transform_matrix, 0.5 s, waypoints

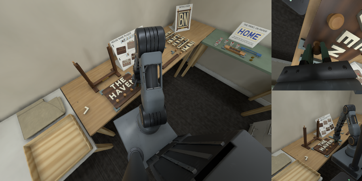R 383 -124 810, 0 0 -100, 65 76 0, 24. Base. Head -31 60. Camera -4 132 1497, 43 -26 -87, -52 -86 0
matrix: -0.758 0.652 0.000 0.383 0.652 0.758 -0.002 -0.124 -0.002 -0.002 -1.000 0.810; gripper: 0.024
base: 0.000 0.000 0.000
head: -0.544 1.048

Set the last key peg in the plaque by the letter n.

matrix: 0.244 0.970 -0.001 0.384 0.970 -0.244 -0.002 -0.124 -0.002 -0.001 -1.000 0.807; gripper: 0.000
